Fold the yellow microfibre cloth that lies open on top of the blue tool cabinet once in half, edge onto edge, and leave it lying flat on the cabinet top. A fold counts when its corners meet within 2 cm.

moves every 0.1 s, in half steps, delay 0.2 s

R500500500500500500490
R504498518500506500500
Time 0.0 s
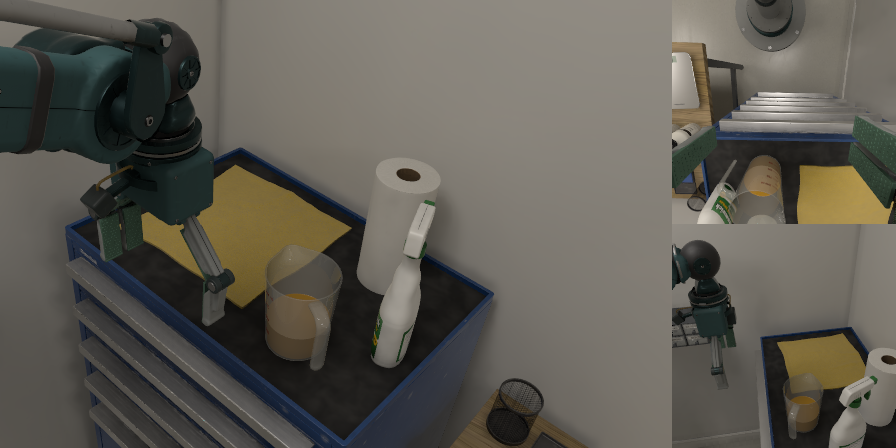C536 R468643409500600500422500563164e404514273

R509496548500516500476
R516496578500524500500
R520494593500530500461
R521492603500534500500
R522492606502536501479
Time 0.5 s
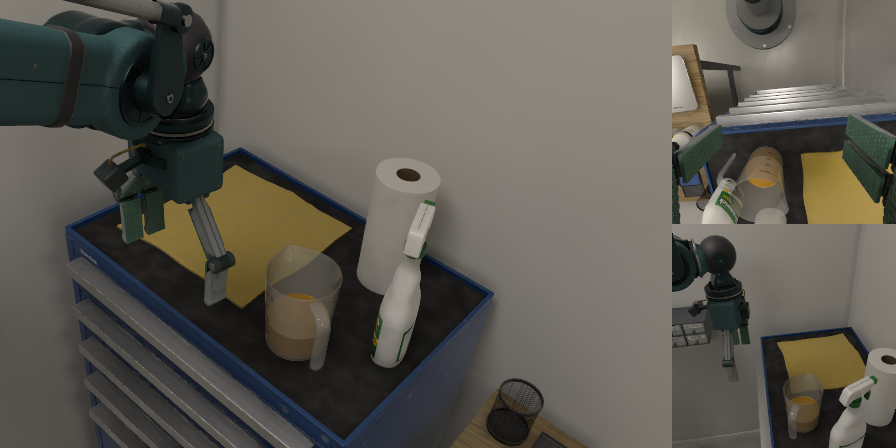C536 R471642421500600499432500573142e408513282

R525492605503536499500
R525492605503536499483
R527496604504536500500
R535504603504536500488
R543512596504536500500
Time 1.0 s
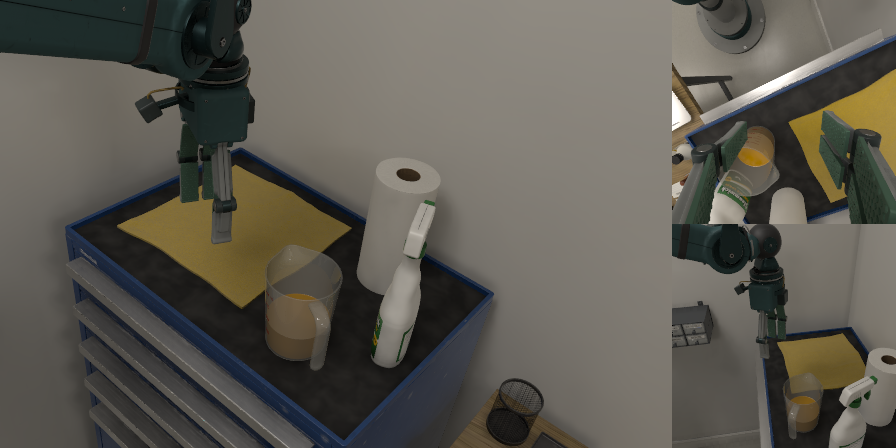C536 R477640450500600498461502592096e420513308

R553522590504536497491
R562530581504536497500
R564538580505536498491
R567540575505534498500
R566540572504534497491
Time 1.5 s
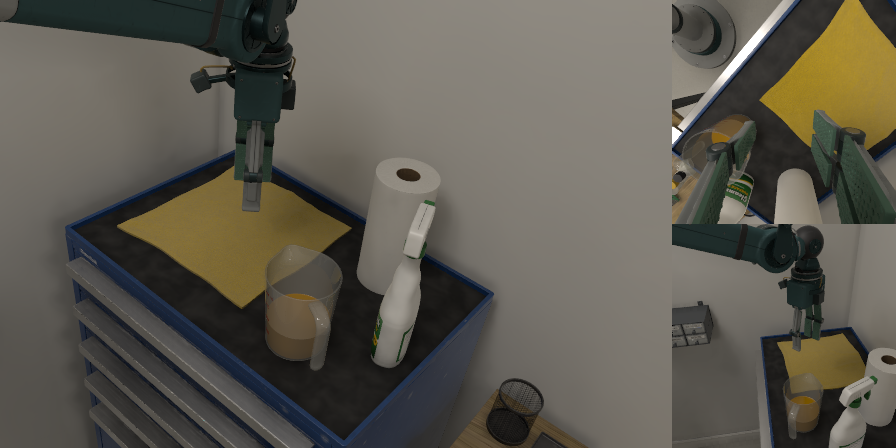C536 R491646476499600498496502600073e431519334

R570542574503536499500
R568542573503536499492
R568544573504534497500
R567544571504534497497
R566550568504532497500
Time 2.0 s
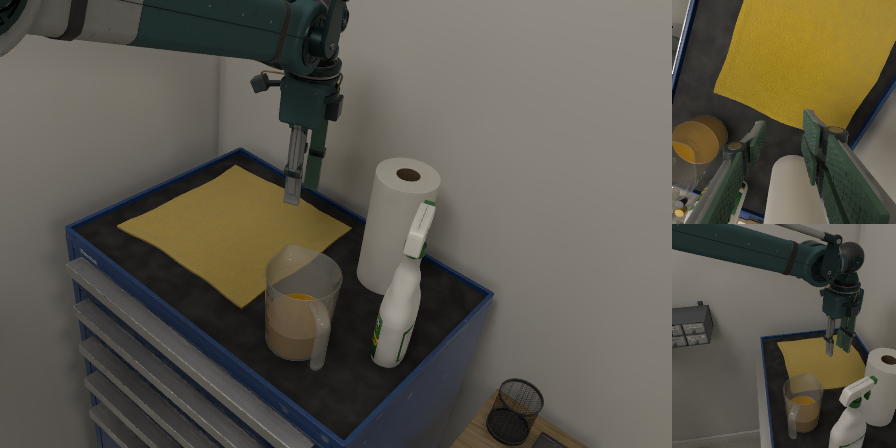C536 R509658496499600498529502596050e444531358

R563558566504528497500
R557562563504524497500
R554564557504520497500
R544556545504516497500
R535546533502512496500
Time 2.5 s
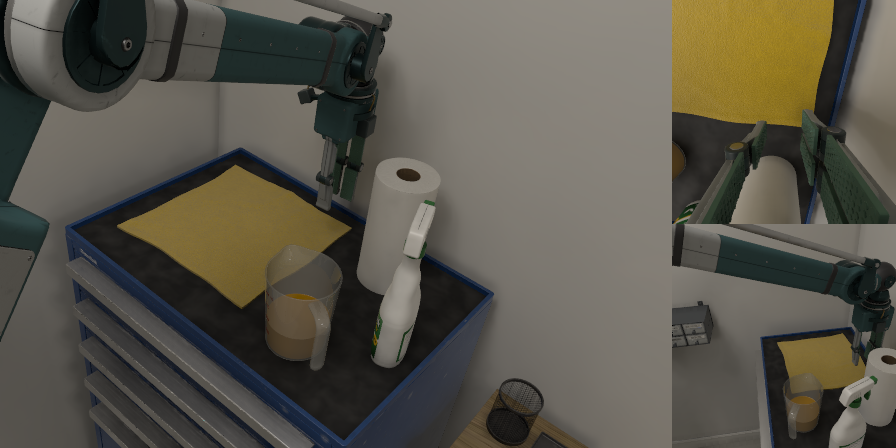C536 R526673515498600499554502584047e457547378

R519526519502508496500
R507510508
hold
hold
R500514500
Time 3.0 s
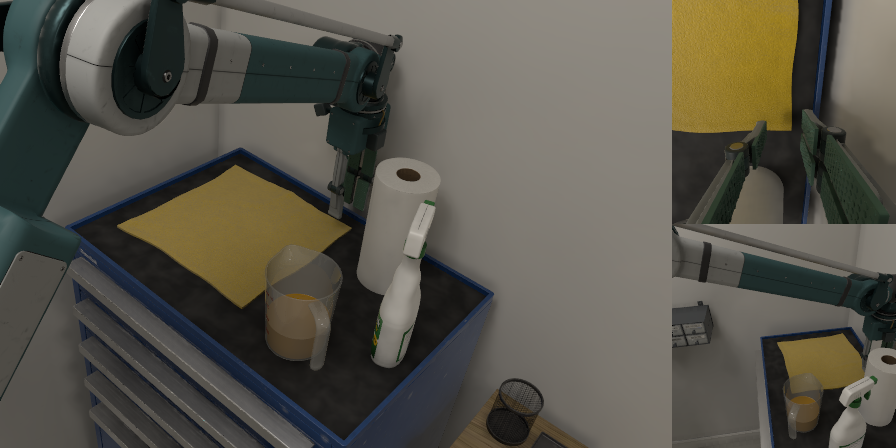C536 R532682521500600499561501579047e462557387

R500530500
R502536501
R500532500
R500528500
R500522500
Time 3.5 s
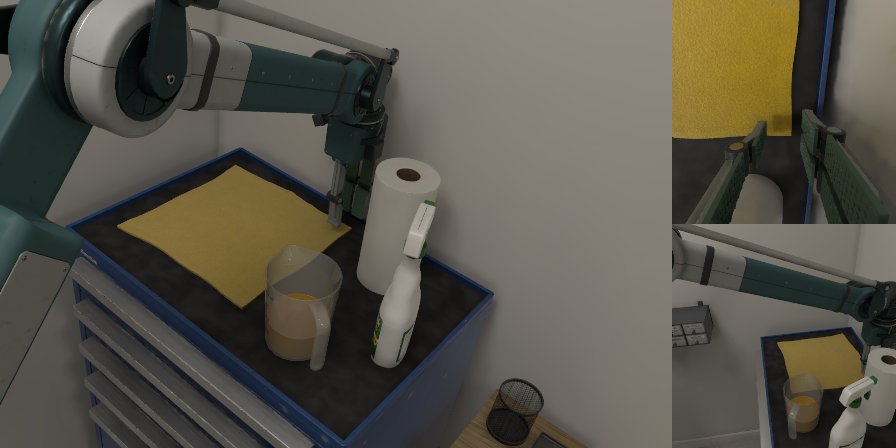C536 R532688521500600500561500579047e463558388

R501518498
R498514499500500500491
R497508496
R496506495500500500483
R495504493
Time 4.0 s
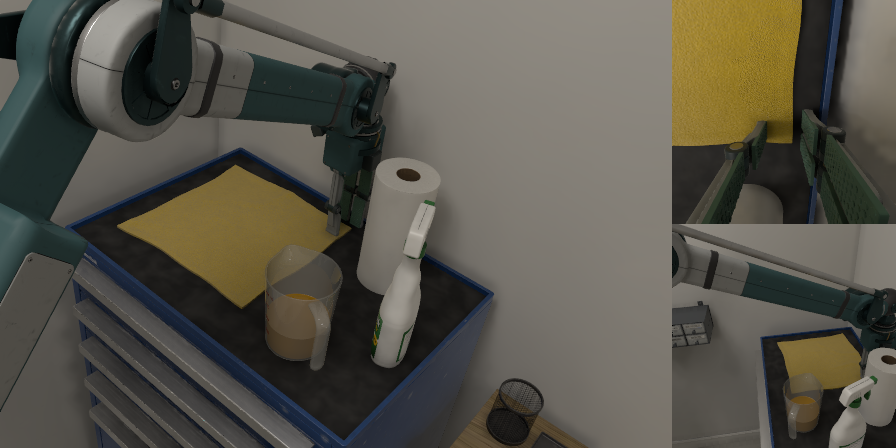C536 R532693521500600500561500579047e463559389

R495506493502500501487
R495506493
R496504494501500498492
R495504493
R495504493500500500493
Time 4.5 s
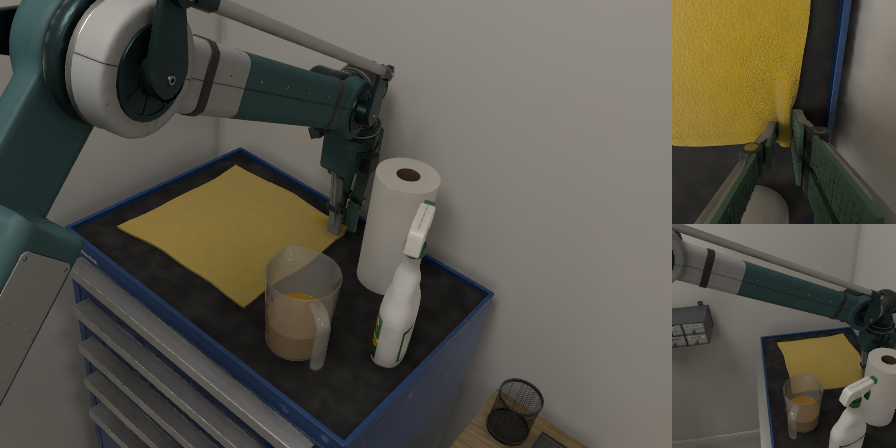C536 R531693519499600500561500579018e463558388

R495504493500500500493
R495504493
hold
hold
hold
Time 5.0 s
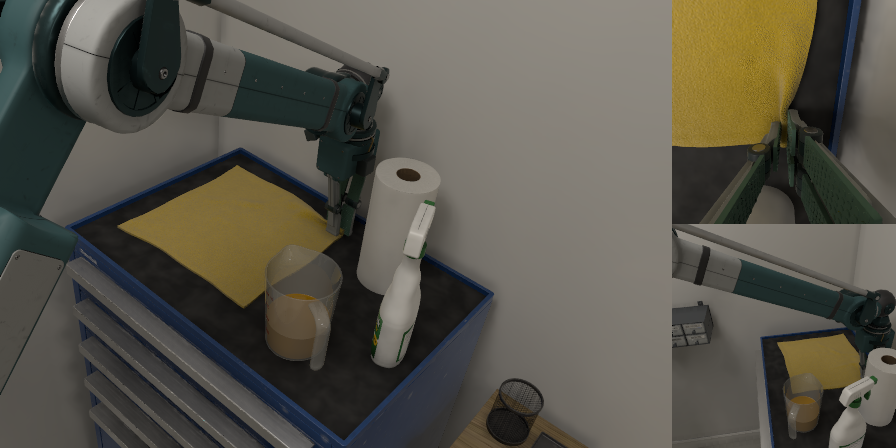C536 R529693517500600501561499579008e462556386

R496486495501500498500
R492468489505500496500
R487452482508500493500
R484448478511500492500
R475446469514500489500
R471448460518500487500
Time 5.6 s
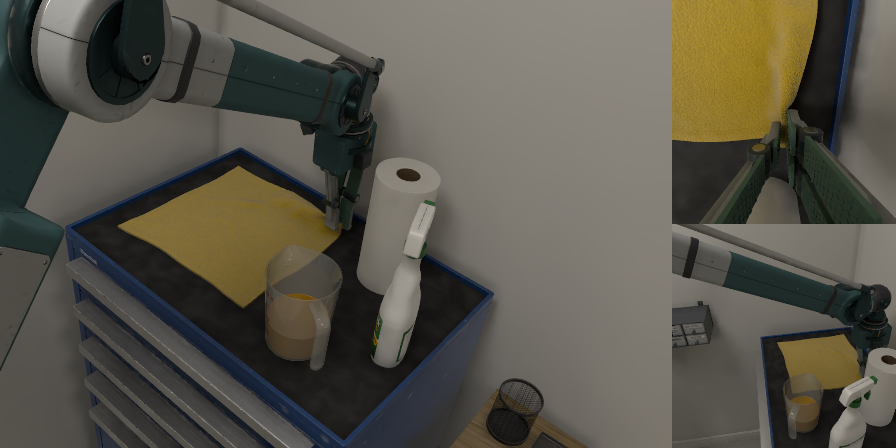C536 R528687515503600504561495579008e458550381

R462452451518498487500
R459458448518498487500
R457466444516500486500
R456474441515502488500
R454482440514500489500
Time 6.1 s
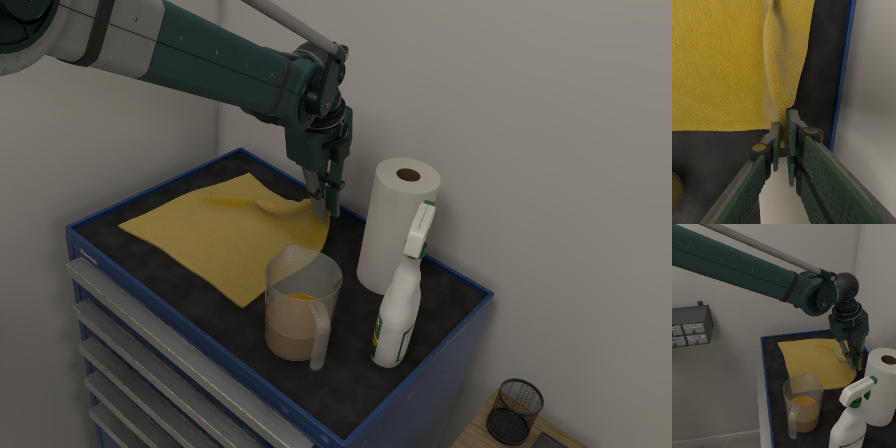C536 R519673504515597520558475577007e445532359

R454488440514500489500
R459494448512500490500
R467498458508500493500
R482500477504500497500
R495502493500500500500
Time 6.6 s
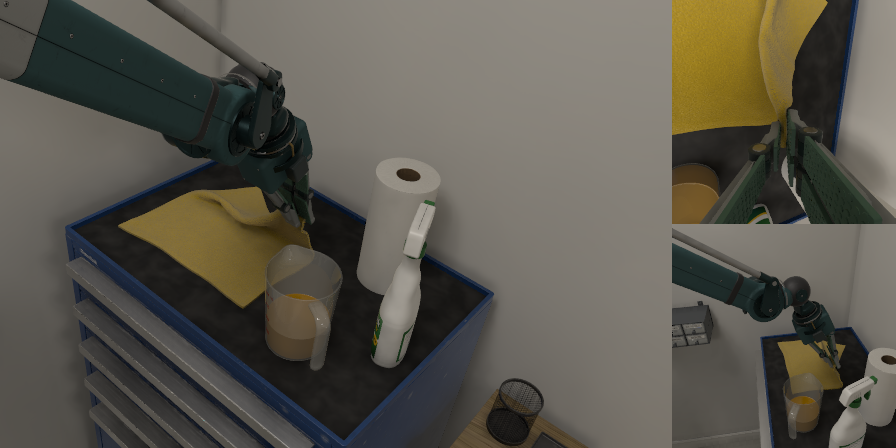C536 R507668487526590534555457572007e433520337

hold
hold
hold
R500500500
hold
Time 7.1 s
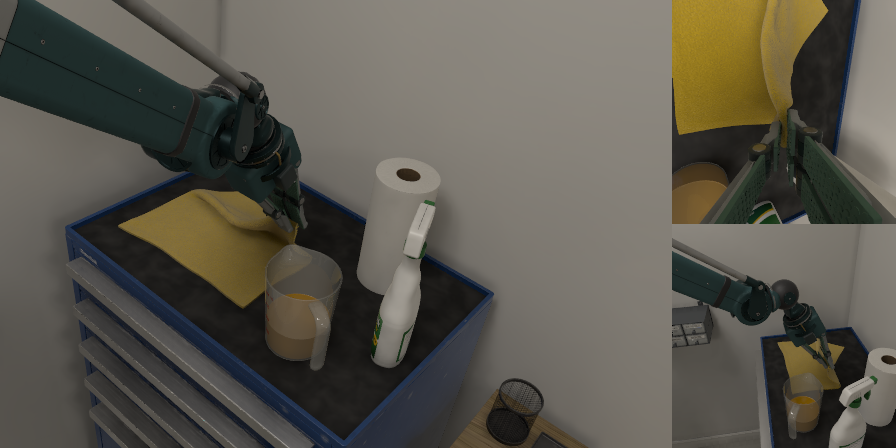C536 R505669485528589536554454571007e431519334

R497500496
R488504480506500496500
R474510462511500492500
R464514448514500489500
R461520444515500488500
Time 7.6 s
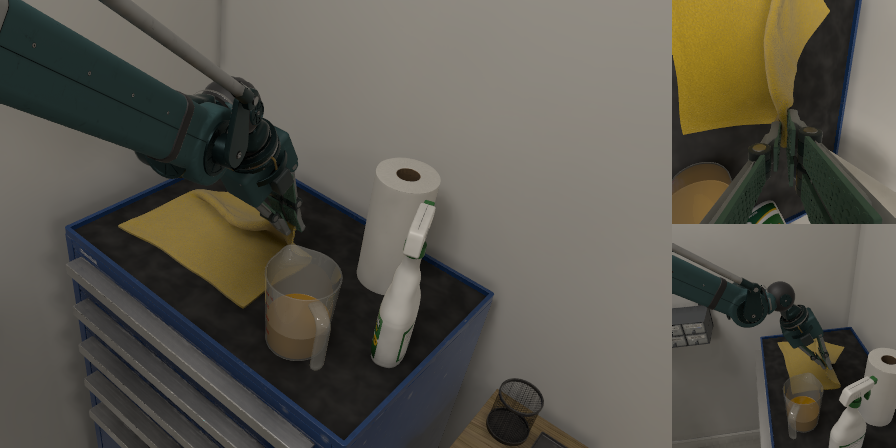C536 R503669482529588539553452570007e430518332

R461526444515500488500
R464532452515500488500
R471536460514500489500
R476540468512500490500
R483542476507500495490
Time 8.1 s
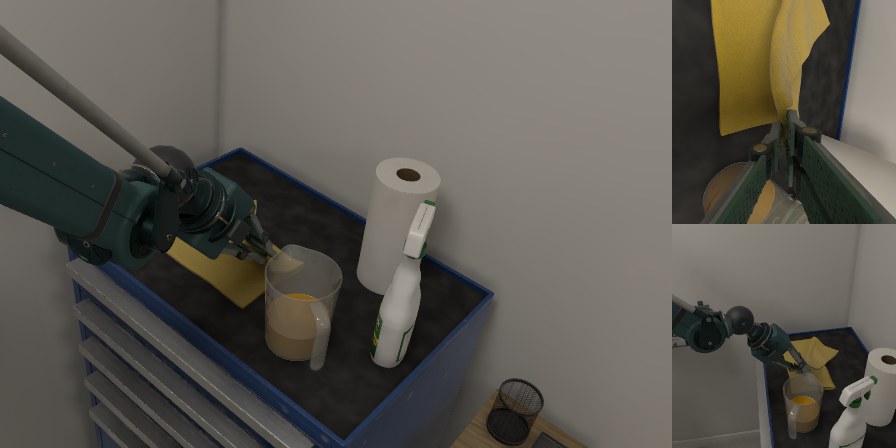C536 R492676467539576552546435560005e424515321

R487540482501500498500
R492536489
R496530495499500502516
R499516497
R498504499
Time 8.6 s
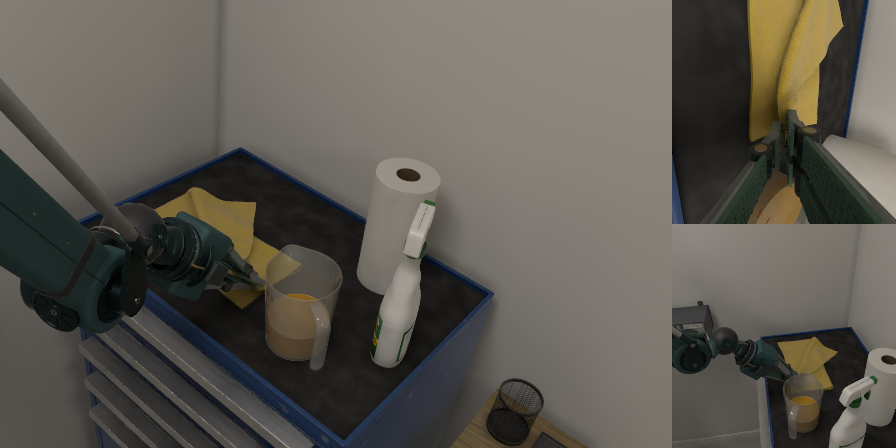C536 R489687462543570557542429556004e425517327

hold
hold
hold
hold
hold
R489498486
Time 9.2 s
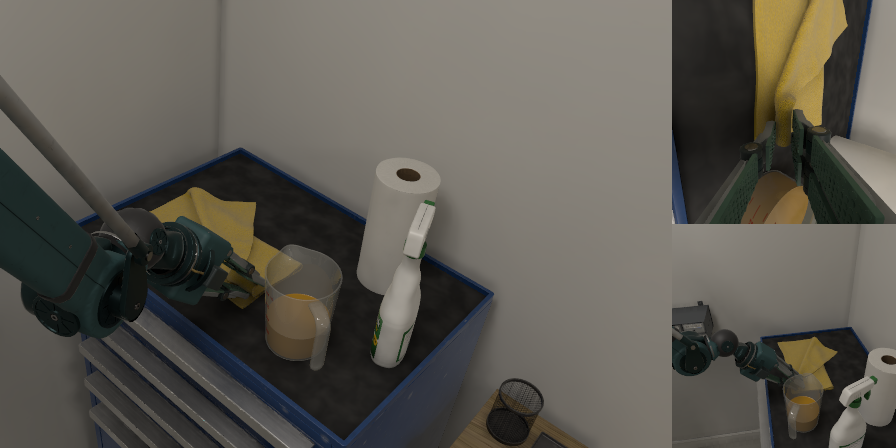C536 R488688462542571557543429556022e426517329

R477494470500500500503
R474480464
R477468475498496499507
R487452504493482496500
R496446538486466493509
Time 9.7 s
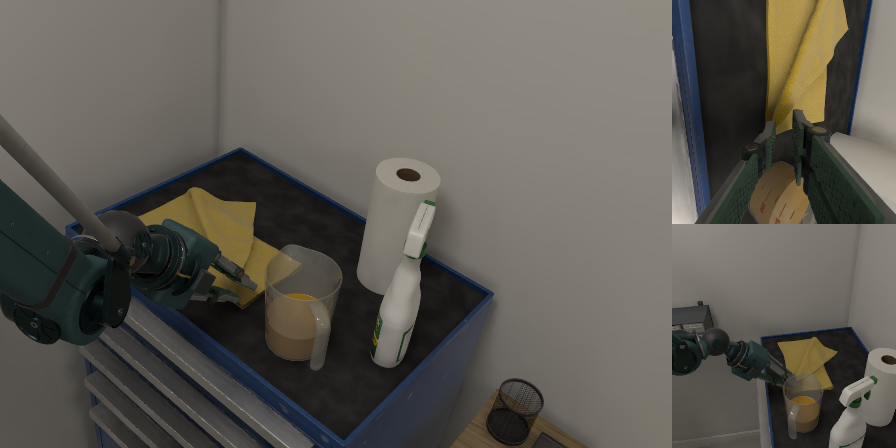C536 R484685456542571557542429557022e423516323

R504448563480454490500
R506452575480444487504
R506470580480438487500
R506488575478436486504
R505498573478434486500
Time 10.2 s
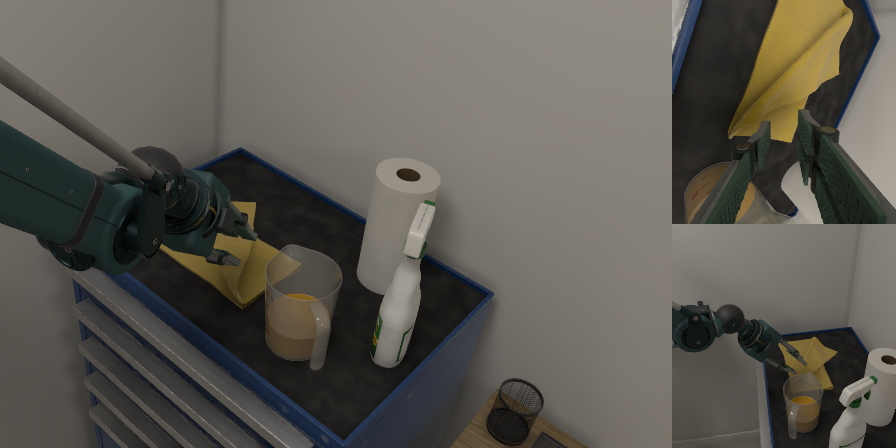C536 R483673467528577557515438577036e421514313

R506500571477434488503
R506500571477436488500
R505500570477436488504
R504500567477436488500
R503502569477436488504
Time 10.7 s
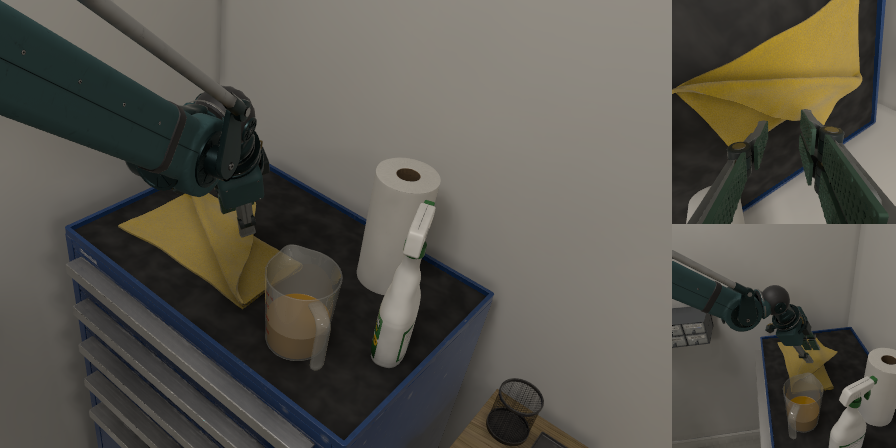C536 R484671489504589545452462579047e429518331

R500502570476438485500
R501502572476438485503
R501508577477438488500
R502518580477440488500
R497534580480446487500
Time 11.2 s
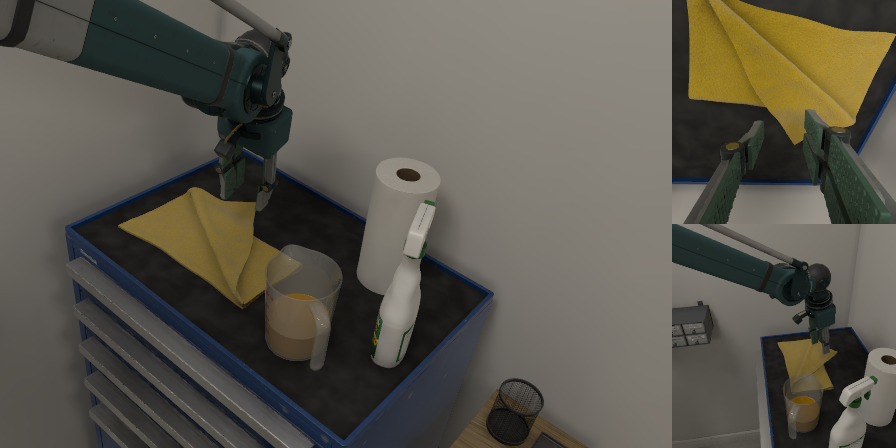C536 R485671508495598521410486541054e437528355

R497546575483454489500
R498544560487464491500
R500532543492474494500
R498516521497488496500
hold
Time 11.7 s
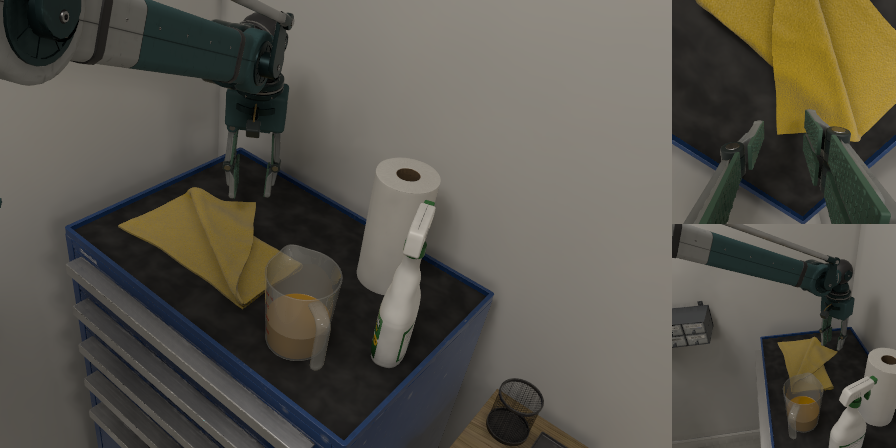C536 R485681528499600500400499498054e442546383

R501498498503500499500
hold
R500500500
R500502500
R503514499500498500500
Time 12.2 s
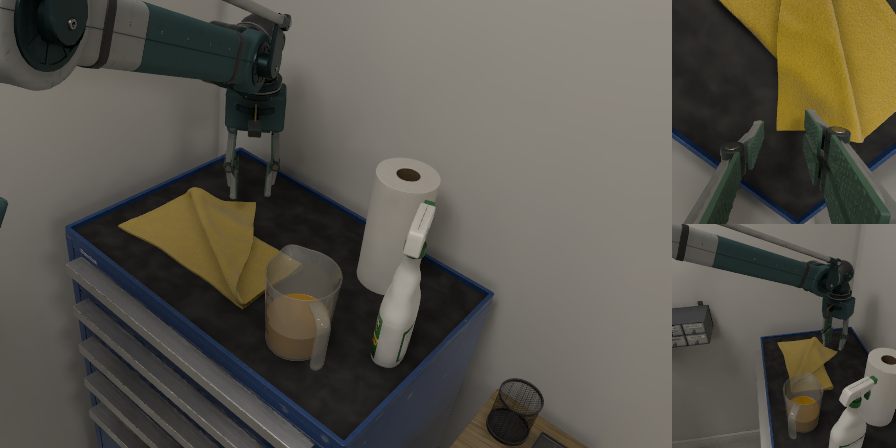C536 R485682529500600500400500494054e442549387

R504528497500496500500
R503534499500496500500
R503532499500496500500
R503528499
R500522500
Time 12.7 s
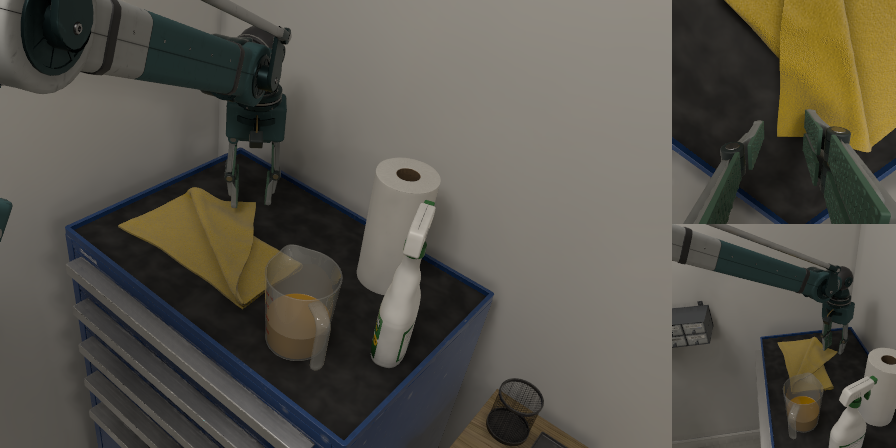C536 R485688529500600500400500492054e442550388

R499518502
R500514500500500500492
R496510500
R494510499500500500484
R491510500
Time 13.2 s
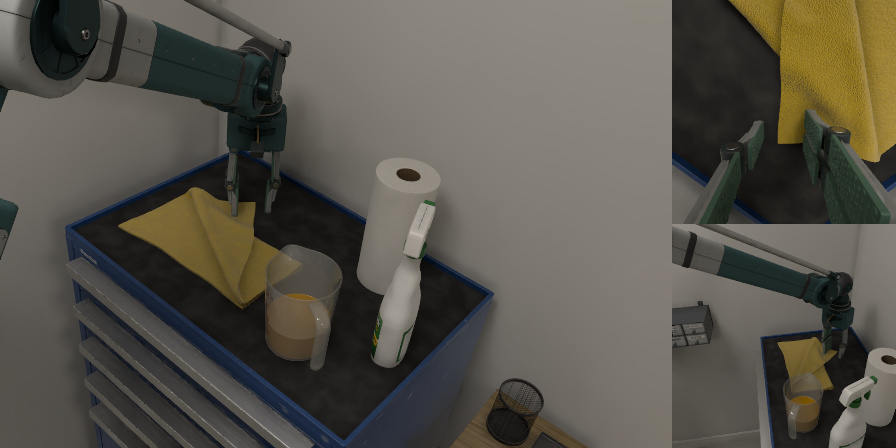C536 R485693529499600500400499491054e443552390

R491508500499500497480
R493510501
R494510499502500496492
R491510500
R493508501501500498492
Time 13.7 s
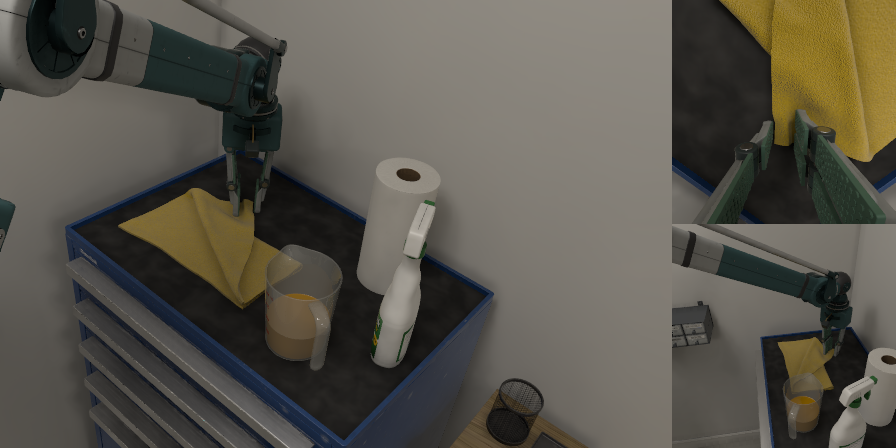C536 R483693529499600500400499491026e442552390

R491508500
R491508500501500498493
R489508499501500498493
R491506500
hold
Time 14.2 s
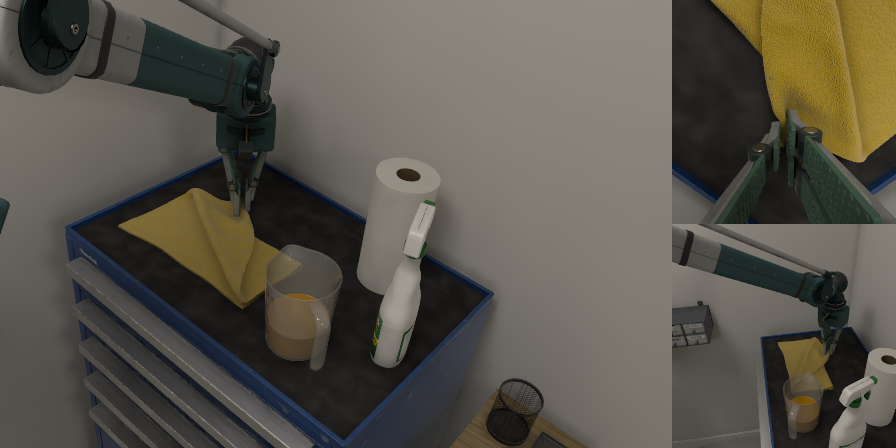C536 R480693529500600500400500491006e441551389

hold
hold
hold
R494488495501496498500
R489470487504492493500
R484454478506486488500
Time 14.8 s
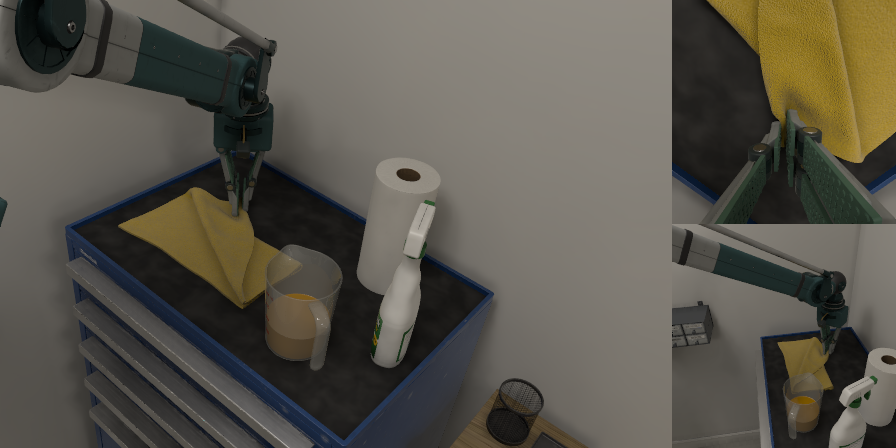C536 R480693528500600500400500491006e440551389

R480446474509482482500
R469446468513478480500
R459452466514476478500
R450460461512474477490
R441466461512474477500
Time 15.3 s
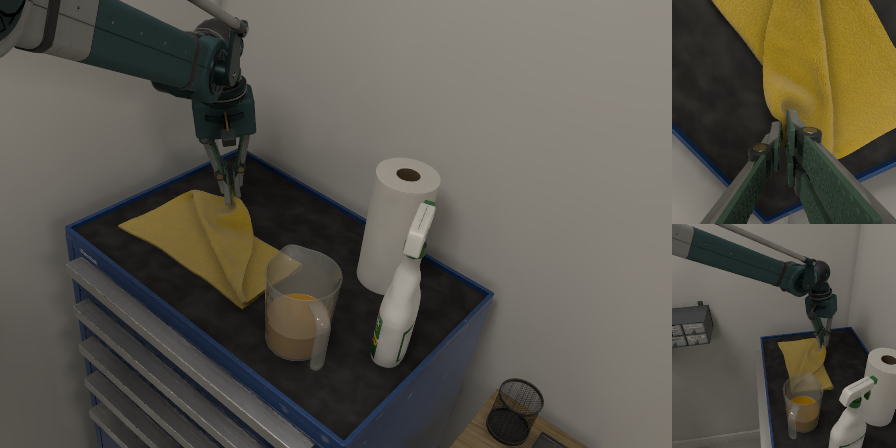C536 R474681523512599508404514477006e433539376

R437474461512476477500
R434482462511476479500
R439492466510478480500
R448496473506484485500
R472500485502490492500
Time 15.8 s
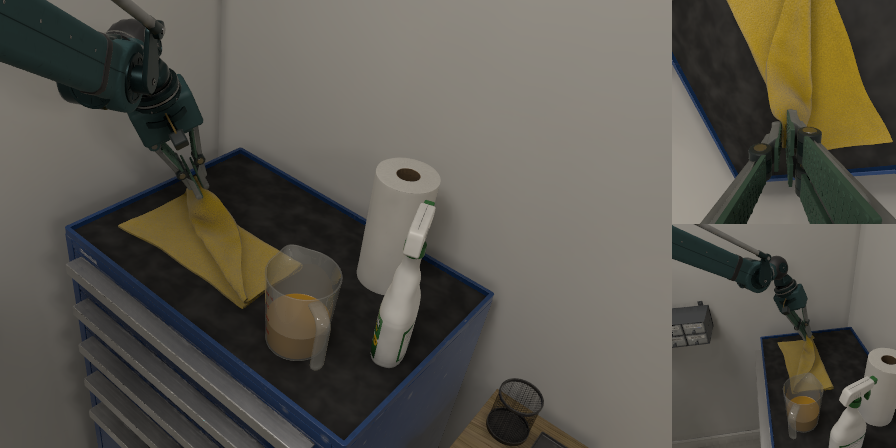C536 R458673512530592526417538458004e420526355

hold
hold
hold
hold
hold
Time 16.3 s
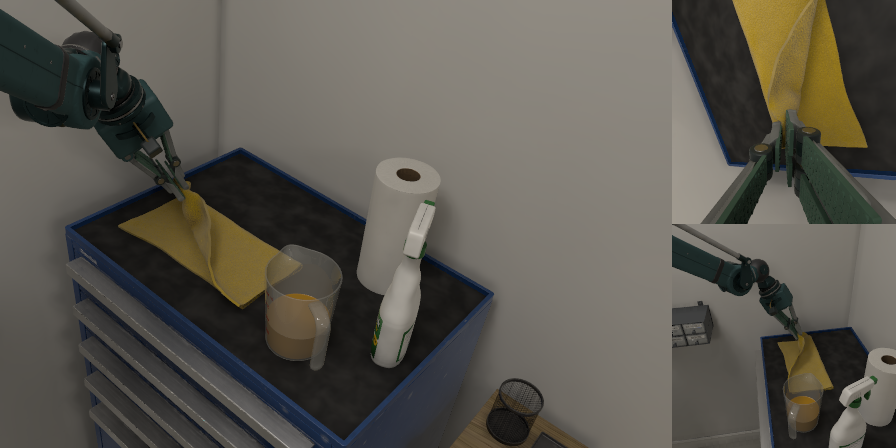C536 R451672508534589531424546453004e417523350

R500500500
hold
hold
R476506490504492493500
R453512478508482484500
